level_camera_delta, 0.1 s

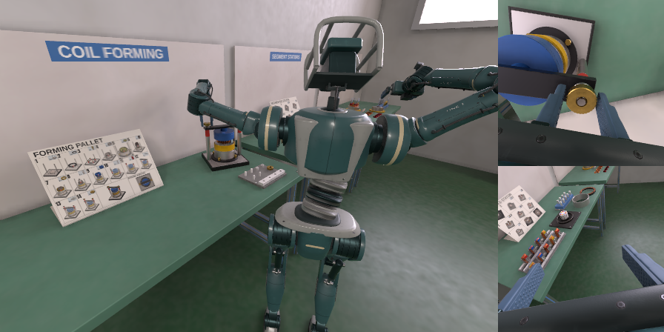R 690 155 1091, 20 47 86, 98 0 -22, 110. L -232 353 1272, 2 100 0, -94 2 -35, 43. Base. Camera 599, 1 43 90, 100 -2 0

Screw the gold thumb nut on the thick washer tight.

R500500500 L500501500499450499500 B500500500
